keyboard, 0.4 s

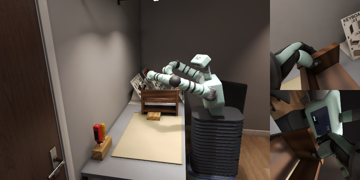R 376 564 1730, -6 91 -42, 99 0 -15, 8, tips 11 29 103, 21 48 106, 3 50 105. L 53 565 1773, 7 91 41, 99 -1 -15, 8, tips 14 -31 103, 20 -51 105, 4 -53 104. Base. Camera 821, -1 31 95, 100 4 0

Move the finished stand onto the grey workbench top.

R> d9 w41 e2 x7 thumb 3 2 0 index 0 -1 0 middle 1 -2 1 L> d11 w52 e2 x7 thumb -1 -2 -1 middle 0 1 0
